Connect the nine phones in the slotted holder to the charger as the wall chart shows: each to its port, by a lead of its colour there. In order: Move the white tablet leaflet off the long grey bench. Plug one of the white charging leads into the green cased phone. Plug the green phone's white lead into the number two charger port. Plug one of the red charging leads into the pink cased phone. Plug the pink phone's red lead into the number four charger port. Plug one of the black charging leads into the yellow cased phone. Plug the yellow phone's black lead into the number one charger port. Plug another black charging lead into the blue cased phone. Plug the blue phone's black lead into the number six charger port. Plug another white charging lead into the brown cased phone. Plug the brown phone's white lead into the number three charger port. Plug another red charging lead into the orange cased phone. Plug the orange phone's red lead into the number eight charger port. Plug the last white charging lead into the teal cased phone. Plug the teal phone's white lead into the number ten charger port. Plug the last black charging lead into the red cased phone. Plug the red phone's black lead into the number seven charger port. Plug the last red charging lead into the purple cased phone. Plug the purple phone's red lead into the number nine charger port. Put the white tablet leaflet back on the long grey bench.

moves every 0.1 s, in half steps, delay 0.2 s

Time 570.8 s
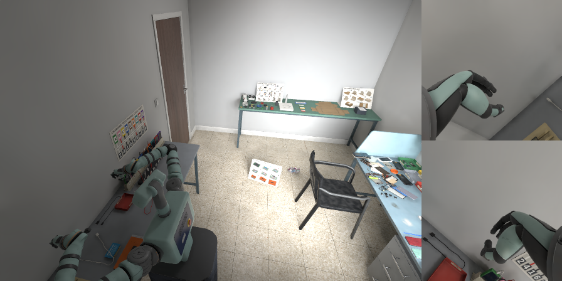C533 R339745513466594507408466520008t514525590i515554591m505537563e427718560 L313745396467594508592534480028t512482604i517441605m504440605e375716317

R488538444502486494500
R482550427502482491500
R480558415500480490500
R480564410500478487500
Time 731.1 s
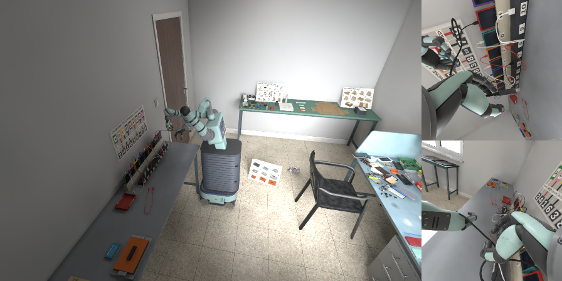C533 R398771716541590485462502408010t514523590i514556591m505536562e433763793 L417779694494549413600500493029t512481605i518440605m503440605e442699684

hold
hold
hold
R502494501
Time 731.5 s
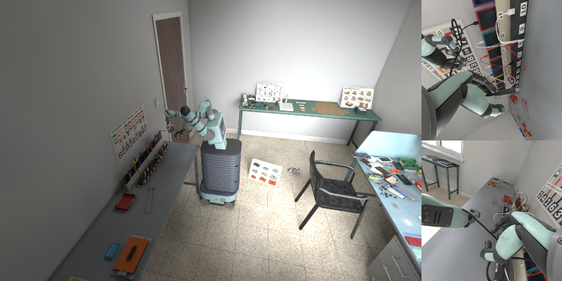C533 R399773716541590485462502408010t514523590i515556591m505536563e433765794 L417779694494549413600500493029t512481605i518440605m503440605e443699684

R502492501t500502500i500497500
Rt500504500i500495500
R502496501t500504500
Rt500503500i500495500
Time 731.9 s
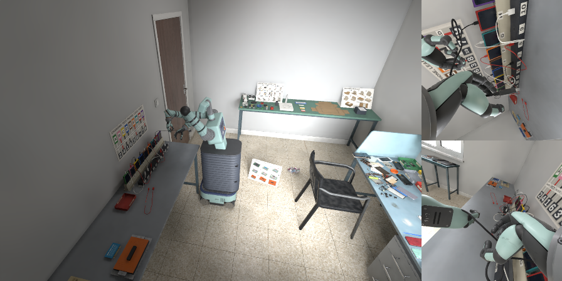C533 R399773716541590485462502408009t514524590i515555591m505536563e433764793 L417779694494549413600500493029t512481605i518440605m503440605e442699684

Rt500502500i500495500
Rt500502500i500495500
Rt500502500i501495500
Rt500503500i501495500
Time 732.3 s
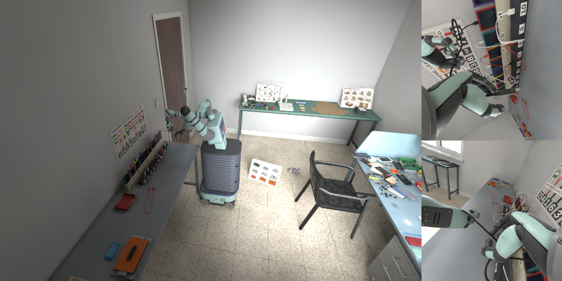C533 R399773716541590485462502408002t514528590i515549592m505536563e433764793 L417779694494549413600500493029t512481605i518440605m503440605e442699684

Rt500503500i501495499
Rt500504500i500495499
Rt500504500i500495499
Rt500505500
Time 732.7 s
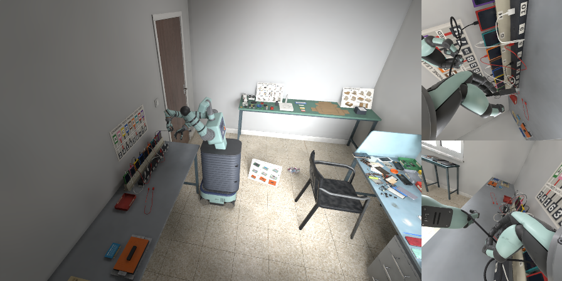C533 R399773716541590485462502408000t515530590i516543592m505536563e433764793 L417779694494549413600500493029t512481605i518440605m503440605e442699684

Rt500502499i500498498
Rt500505497i501495496m500500498
Ri501494496m500500497
hold
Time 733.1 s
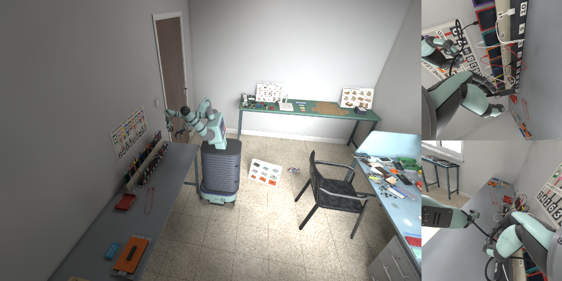C533 R399773716541590485462502408000t515531591i516543593m505536562e433764793 L417779694494549413600500493029t512481605i518440605m503440605e442699684

Rm500500497
hold
Rm500500497
R503494500 L502498501
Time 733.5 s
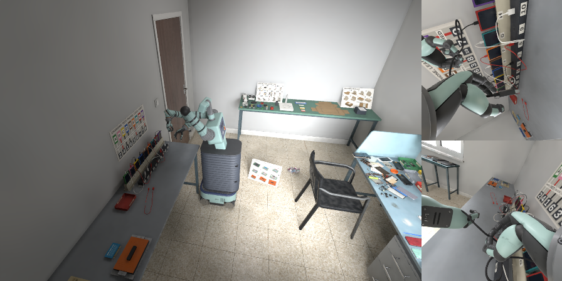C533 R399773716541590485462502408000t515531591i516543592m505536558e433764793 L417779694494549413600500493029t512481605i518440605m503440605e442699684

R504482495498500506500m500500497 L499506502
R506470489496500512500 L496516502
R506462487496500515500m500501498 L495520503
R504460485496500515500 L493522505
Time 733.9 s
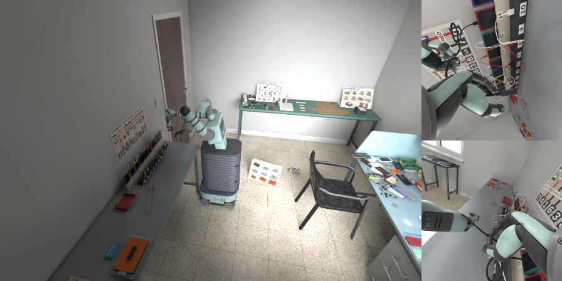C533 R399769715537591484462499408000t515531591i516543592m506537555e433763793 L416781694494549413600500493029t512481605i518440605m503440605e441700685

R504458485496500515500 L493522505
R504458485496498515500 L492522504
R504458485495498516500 L492522504e473526504
R504458485493500515500 L493522505
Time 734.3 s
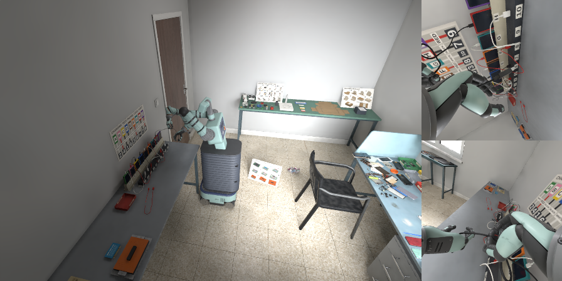C533 R399761711527595481463492407000t515531591i516543592m506537554e433758791 L414787695494548413600500493029t512481605i518440605m503440605e437704689

R504458485493500515500 L495522503
R506460487495500516500 L495522503
R507460485496500515500 L493522505
R504460485496500515500 L492522504
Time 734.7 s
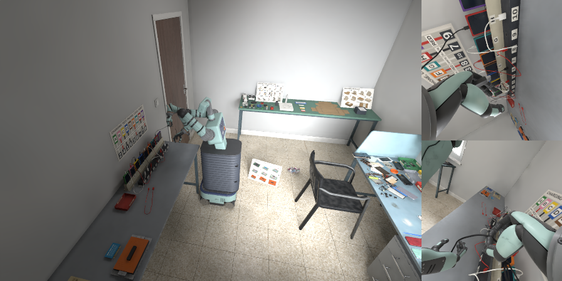C533 R398752708515596477465484408000t515531591i516543592m506537554e433754790 L412793696494548413600500493029t512481605i518440605m503440605e433708691

R504462485496500515500 L493520502
R504468488496500512500 L495516503
R505480494497500508500 L498508503
R504492498 L502500501
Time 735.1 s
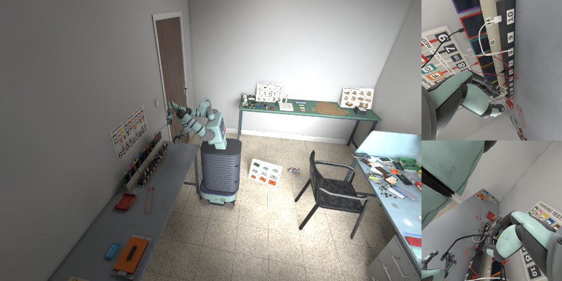C533 R398745704505597475467478408000t515531591i516543592m506537554e434750788 L410798697494548413600500493029t512481605i518440605m503440605e431712694

hold
hold
hold
hold
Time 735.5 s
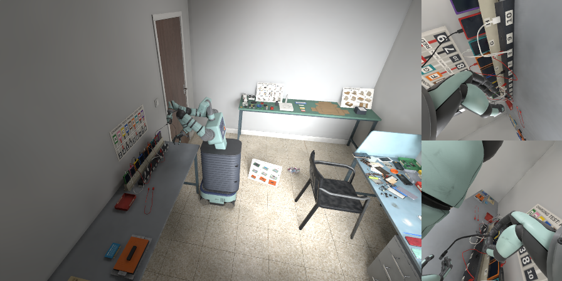C533 R399744704504596474467477408000t515531591i516543592m506537554e434750788 L410798697494549413600500493029t512481605i518440605m503440605e430713694

hold
R492496504500500503500 L502498520
R482496506499500507500 L503496541e497510523
R475496509497500510500 L502494552
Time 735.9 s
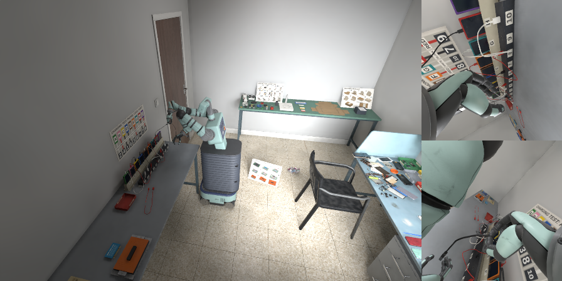C533 R397744704503597474467477408000t515531591i516543592m506537554e434749787 L410798698494549413600500493029t512481605i518440605m503440605e431713696

R470498512497500510500 L501490557
R467498512497500510500 L496478553500504500500
R466496511496498512500 L490466545500508500500
R465496508496500512500 L484456536500510500500
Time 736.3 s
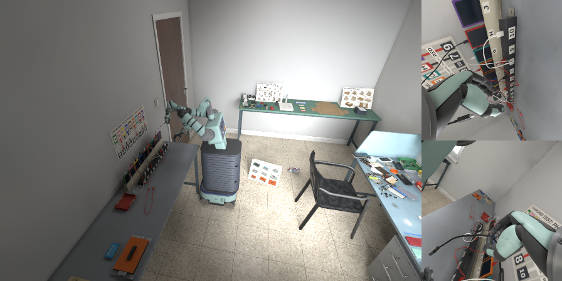C533 R390744706497596472470472409000t515531591i516543592m506537554e434750787 L409796710493548413600500492029t512481605i518440605m503440605e433713703

R467496507497500513500 L480450528502512501500
R469496506497500513500 L479448524502512501500e497490472
R471498508497500510500 L478448521500510500500e494494472
R473498509497500510500 L475450516500510500500e495494471
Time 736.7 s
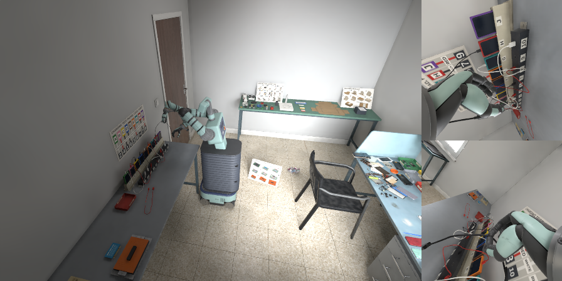C533 R382744708488594469473467409000t515531591i516543592m506537554e434751786 L405786718486549414599500484029t512481605i518440605m503440605e435710699

R478496508498500509500 L470450509500510500500e492498465
R484496508498500506500 L466452498499510502500
R488496503498502506500 L462456490499510502500
R490498503 L462458487500508500500
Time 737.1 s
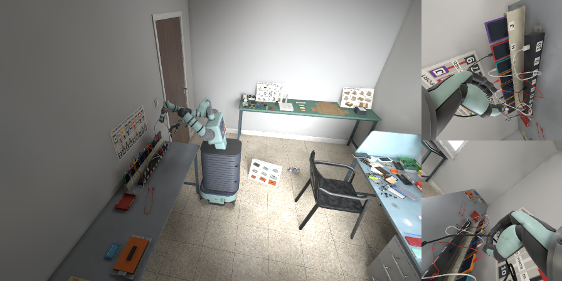C533 R376744710483593468475464410000t515531591i516543592m506537554e434751785 L397775720480549415597500477029t512481605i518440605m503440605e434708692

R493498502500500503500 L463458486500508500500
R495496503499500504500 L467462487499508502500
R498496503 L473470489499506502500
L487482494
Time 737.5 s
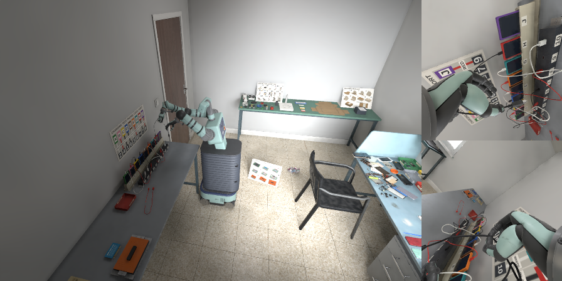C533 R373744710480592467476463410000t515531591i516543592m506537554e434750784 L388767717475549417596500471029t512481605i518440605m503440605e432709682

L498492499
hold
hold
hold
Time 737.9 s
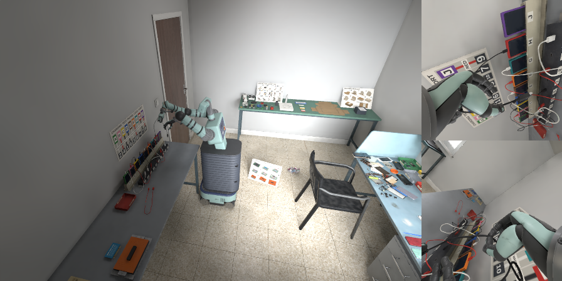C533 R373744710480592467476463410000t515531591i516543592m506537554e434750784 L386765716474549417595500470029t512481605i518440605m503440605e431709680

hold
hold
L503498502
hold
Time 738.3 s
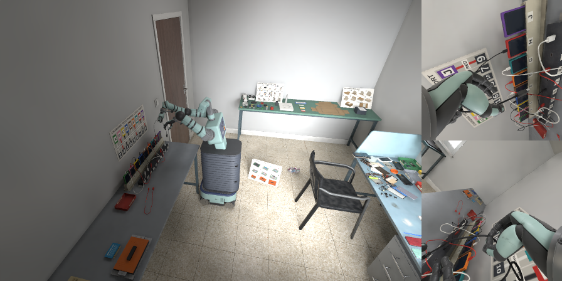C533 R373744710480592467476463410000t515531591i516543592m506537554e434750784 L386765716474549417595500470029t512481605i518440605m503440605e431709680

hold
hold
hold
hold
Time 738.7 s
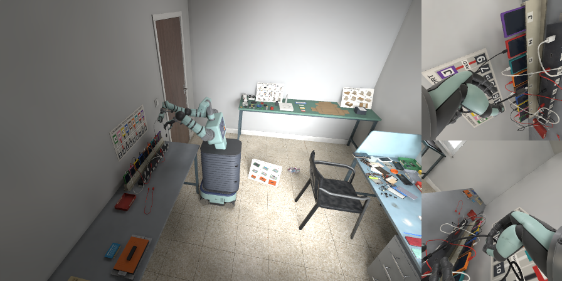C533 R373744710480592467476463410000t515531591i516543592m506537554e434750784 L386765716474549417595500470029t512481605i518440605m503440605e431709680

L502496501
hold
hold
hold
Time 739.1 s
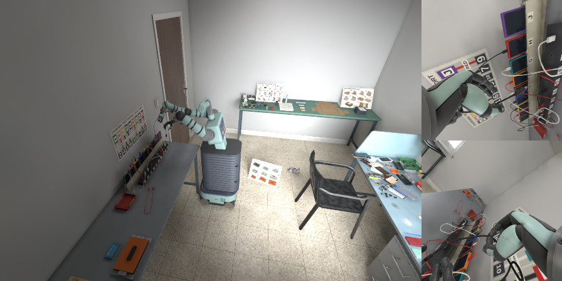C533 R373744710480592467476463410000t515531591i516543592m506537554e434750784 L386765716474549417595500470029t512481605i518440605m503440605e431709680

L502516497500510500500
L502536494500520500500e472532468
L499548489500526500500e467544458
L497550485502528501500e469546452
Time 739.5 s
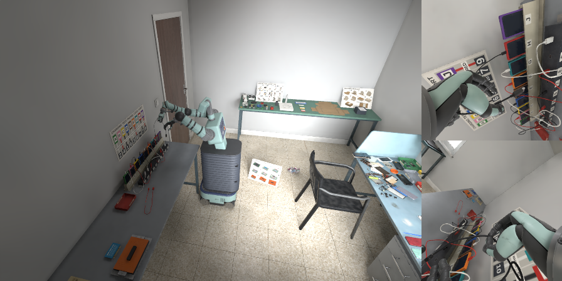C533 R373744711480592467476462410000t515531591i516543592m506537554e434750784 L386769716467549419593500463029t512481605i518440605m503440605e429712677

L498544483500518500500e476538466
L500532484e484526482
L501516493
R503496502 L501502498
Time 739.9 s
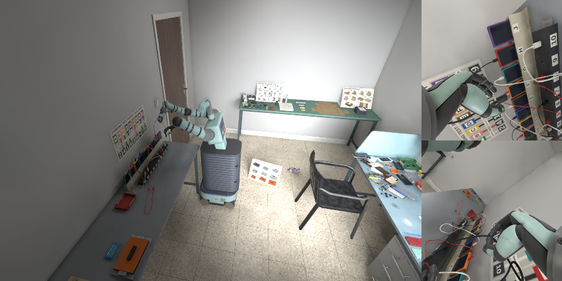C533 R373744710480592467476463410000t515531591i516543592m506537554e434750784 L384779712457549424587500450029t512481605i518440605m503440605e424719670

hold
hold
L501496498502510501500t500496500i500502500m500503500
L501496496502518501500i500501500m500501500
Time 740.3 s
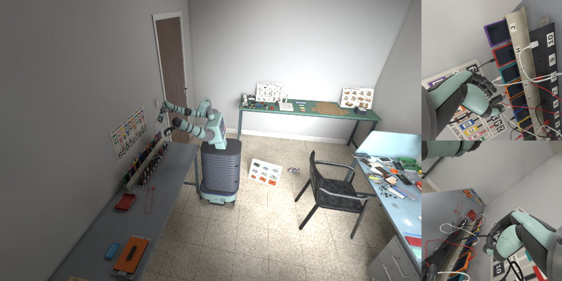C533 R373744710480592467476463410000t515531591i516543592m506537554e434750784 L384780712457549424587500451029t512481605i518440605m503440605e424720670

L502496497500512500500t501488498i499506499m500504499
Lt500496500i500504500m500505500
Lt500497500i500504500m500505500
Lt500499501i500503501m500505501
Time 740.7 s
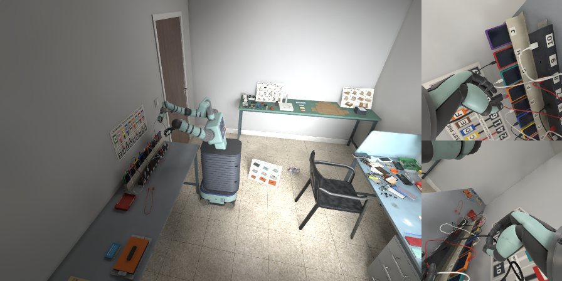C533 R373744710480592467476463410000t515531591i516543592m506537554e434750784 L384780712450549428582501443016t513473604i517445605m503444605e423721665

L503496500t500497500i500504500m500505500
Lt500496500i500505500m500506500
Lt500495500i500505500m500506500
Li500505500m500506500
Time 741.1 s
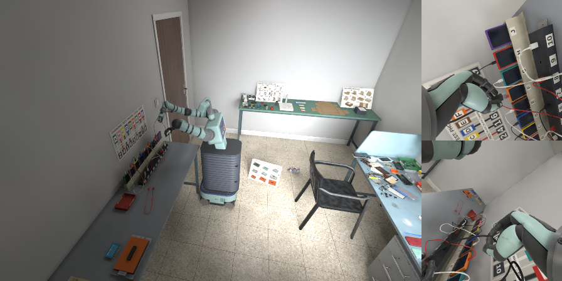C533 R373744710480592467476463410000t515531591i516543592m506537554e434750784 L384780711450549428582501443009t513471604i518449605m503450606e423721665

Lt499500500i500505500m500506499
Lt500494498i500504498m500503498
Lt501484494i499508496m500504497
Lt503475489i499512494m501506496
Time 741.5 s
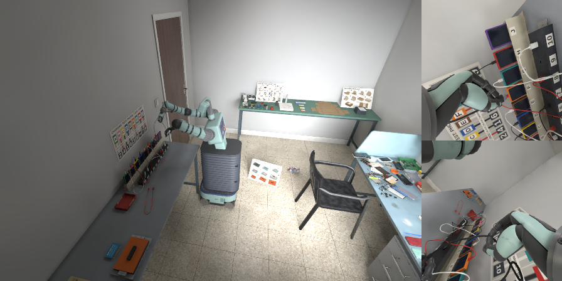C533 R373744710480592467476463410000t515531591i516543592m506537554e434750784 L384780711451549428583501443004t513471605i518454606m503455606e423721665

Lt503475489i499513494m501508496
Lt502477489
Lt502478490m500509495
Li499514494
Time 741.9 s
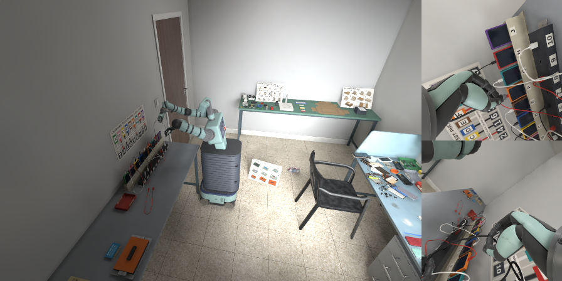C533 R373744710480592467476463410000t515531591i516543592m506537554e434750784 L384780711451549428583501443001t513467604i518454605m504454606e423721665

hold
hold
Lt501488496i499507497m500505498
Lt501500500i500499500m501500500
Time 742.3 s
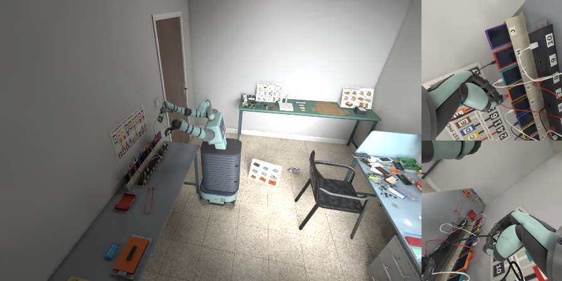C533 R373744710480592467476463410000t515531591i516543592m506537554e434750784 L384780711451549428583501443000t513467604i518454605m503454605e423721665

Lt500502500i500497500m500499500
Lt500502500i500497500m500498500
Lt499502499i500497500m500498499
Lt499503500i500496501m500497500
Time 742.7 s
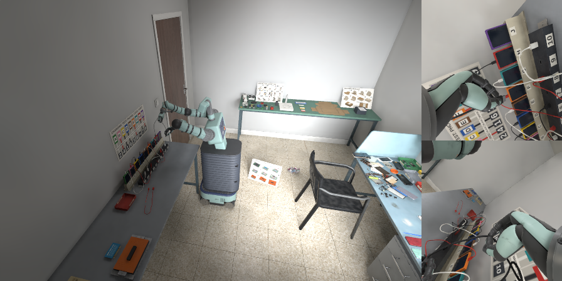C533 R373744710480592467476463410000t515531591i516543592m506537554e434750784 L384780711451549428583501443004t514469604i518453604m503452606e423721665

Lt499508501i500491501m500491500
Lt499510501i500490501m500489500
Lt500509500
Lm500496500
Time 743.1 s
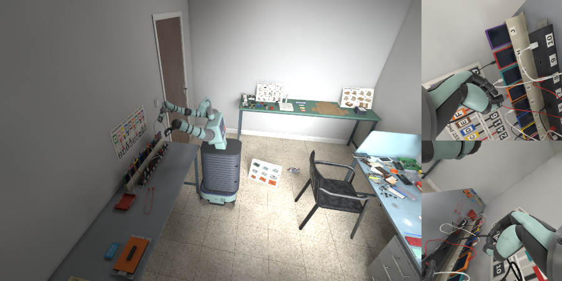C533 R373744710480592467476463410000t515531591i516543592m506537554e434750784 L384780711451549428583501444019t513476605i518444605m503444606e423721665

hold
Lt500501500
hold
hold
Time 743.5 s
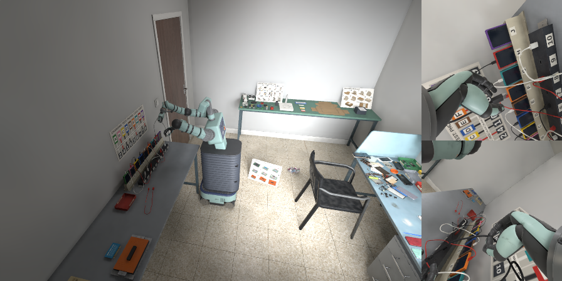C533 R373744710480592467476463410000t515531591i516543592m506537554e434750784 L384780711451549428583501443028t513481604i518441606m503440605e423721665

hold
hold
hold
hold
